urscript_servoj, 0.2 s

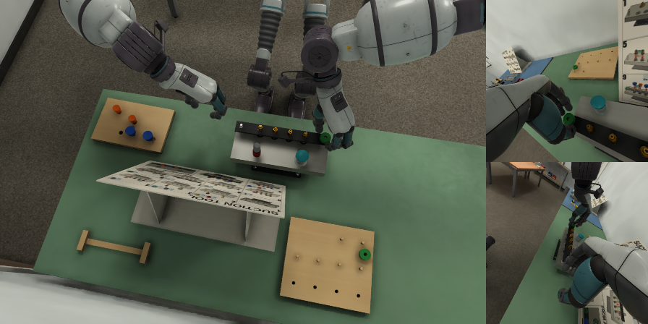R joints 140 66 -94 119 117 -62 -31, 611 -183 956, 0 0 -100, 17 99 0, 40, tips 22 28 153, 34 89 154, 9 88 155. L joints -16 141 57 131 80 -90 132, 624 156 927, 0 -1 -100, -69 -72 1, 31, tips 21 -32 153, 34 -84 155, 9 -84 155. Torso joints 278. Base. Camera 1053 37 1772, -35 -10 -93, -19 98 -3
servoj([2.4481, 1.1483, -1.6473, 2.0787, 2.0455, -1.0809, -0.5369]) # right
rq_move(169) # right
set_thumb([0.022, 0.028, 0.153]) # right
set_index([0.034, 0.089, 0.154]) # right
set_middle([0.009, 0.088, 0.155]) # right
servoj([-0.2749, 2.4654, 1.0030, 2.2791, 1.3928, -1.5788, 2.3007]) # left
rq_move(188) # left
set_thumb([0.021, -0.032, 0.153]) # left
set_index([0.034, -0.084, 0.155]) # left
set_middle([0.009, -0.084, 0.155]) # left
set_torso([0.278])
set_base([0.000, 0.000, 0.0000])

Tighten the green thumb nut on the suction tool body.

servoj([2.4489, 1.1482, -1.6466, 2.0786, 2.0463, -1.0810, -0.5364]) # right
set_index([0.033, 0.089, 0.154]) # right
servoj([-0.2828, 2.4858, 0.9977, 2.2638, 1.4172, -1.5988, 2.3464]) # left
set_thumb([0.022, -0.031, 0.153]) # left
set_base([0.000, 0.000, 0.0001])
